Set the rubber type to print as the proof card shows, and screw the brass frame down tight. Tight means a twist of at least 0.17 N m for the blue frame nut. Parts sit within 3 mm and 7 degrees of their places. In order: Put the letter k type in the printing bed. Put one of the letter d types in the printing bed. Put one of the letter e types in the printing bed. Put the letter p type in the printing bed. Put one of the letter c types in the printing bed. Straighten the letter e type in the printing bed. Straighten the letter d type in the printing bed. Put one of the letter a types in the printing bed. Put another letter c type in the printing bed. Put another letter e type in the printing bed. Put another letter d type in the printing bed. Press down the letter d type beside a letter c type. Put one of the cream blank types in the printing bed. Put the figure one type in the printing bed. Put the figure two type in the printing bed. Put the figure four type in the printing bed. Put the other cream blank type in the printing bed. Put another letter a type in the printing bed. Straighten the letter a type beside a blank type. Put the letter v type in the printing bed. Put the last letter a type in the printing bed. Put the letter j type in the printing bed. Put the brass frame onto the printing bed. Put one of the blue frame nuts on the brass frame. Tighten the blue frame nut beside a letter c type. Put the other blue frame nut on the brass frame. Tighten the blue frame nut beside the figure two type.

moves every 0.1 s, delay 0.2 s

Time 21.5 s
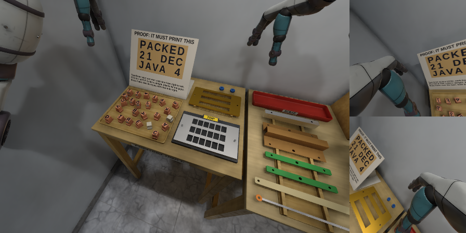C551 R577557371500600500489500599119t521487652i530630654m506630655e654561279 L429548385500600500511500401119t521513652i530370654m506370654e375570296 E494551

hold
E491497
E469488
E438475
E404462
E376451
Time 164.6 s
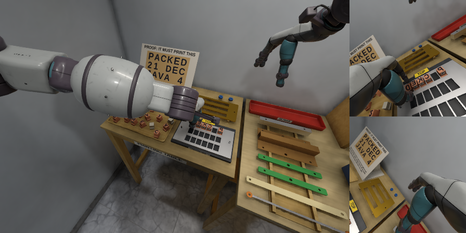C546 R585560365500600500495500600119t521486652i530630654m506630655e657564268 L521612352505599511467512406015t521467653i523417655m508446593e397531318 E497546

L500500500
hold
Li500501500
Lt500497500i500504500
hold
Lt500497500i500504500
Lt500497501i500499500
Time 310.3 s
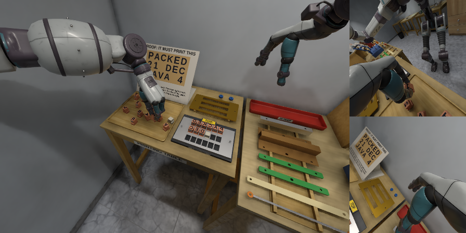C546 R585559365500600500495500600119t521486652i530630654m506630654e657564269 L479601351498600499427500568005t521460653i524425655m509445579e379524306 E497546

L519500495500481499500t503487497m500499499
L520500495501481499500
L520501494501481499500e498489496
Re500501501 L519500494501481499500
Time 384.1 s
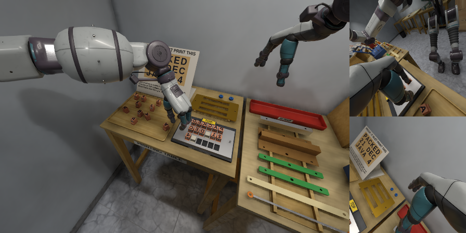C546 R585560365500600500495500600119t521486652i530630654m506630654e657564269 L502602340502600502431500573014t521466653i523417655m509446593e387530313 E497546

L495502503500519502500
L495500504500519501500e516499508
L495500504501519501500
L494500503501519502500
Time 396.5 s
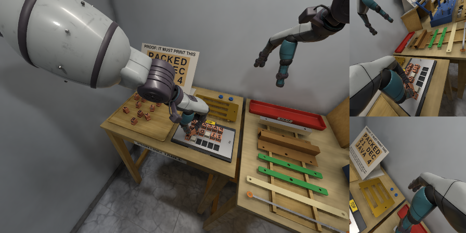C546 R585560365500600500495500600119t521486652i530630654m506630654e657563269 L517601332499600500413500451005t522460652i524425654m509444579e395490306 E497546

L508501495502481499500
L508500496503481498500e510513510
L507500496503481498500
L506500495502481499500
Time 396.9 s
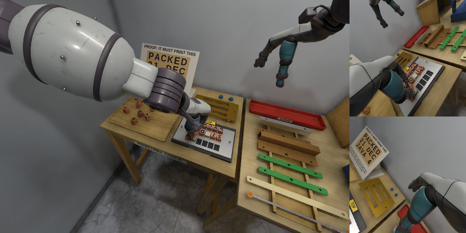C546 R585560365500600500495500600119t521486652i530630654m506630654e657564269 L520602331501600502432502426005t522460652i524425654m509444579e395502311 E497546

L506500496502482499500
L506501496503484499500e520504511
L505502496503487499500
L504503497502490499500
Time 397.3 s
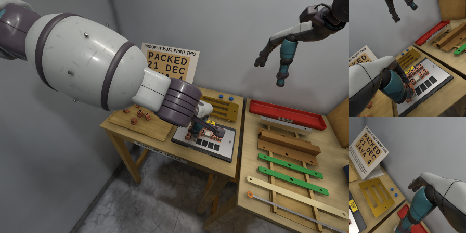C546 R585560365500600500495500600119t521486652i530630654m506630654e657563269 L522601329502600505452505412005t522460652i524425654m509444579e400505314 E497546

L502506498502493499500
L501508499502496499500
L501507499
L501505499
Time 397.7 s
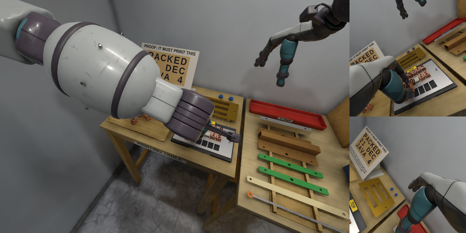C546 R585560365500600500495500600119t521486652i530630654m506630654e657563269 L523602328504600509467509406005t522460652i524425654m509444579e406507318 E497546

hold
L500501500
hold
hold
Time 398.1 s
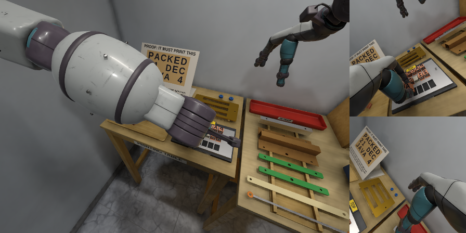C546 R585560365500600500495500600119t521486652i530630654m506630654e657563269 L524604328504599510468510406005t522460652i524425654m509444579e407509319 E497546

hold
L500501500500500501500
L500502500e504497501
Re500500500 L501503501500500501500
L501503501500500501500
L501505500
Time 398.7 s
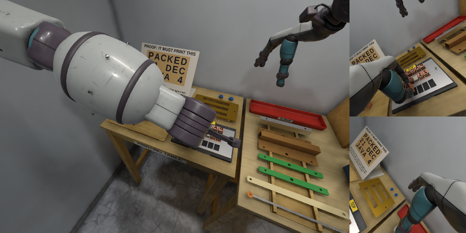C546 R585560365500600500495500600119t521486652i530630654m506630654e657563268 L524605328503599509468510406005t522460652i524425654m509444579e408509319 E497546

L501503501
L500505500
L499504500
L499504501e503499500
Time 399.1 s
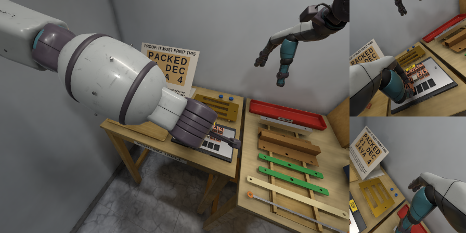C546 R585560365500600500495500600119t521486652i530630654m506630654e657563268 L524606328502600509468510406005t522460652i524425654m509444579e409510319 E497546

L500504501
L501504500
L500505500
L499504500
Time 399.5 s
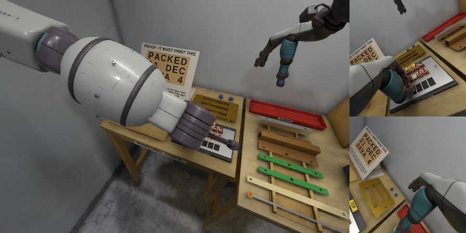C546 R585560365500600500495500600119t521486652i530630654m506630654e657563269 L524609329502600509468510406005t522460652i524425654m509444579e410511320 E497546

hold
L500502499
hold
L500502500
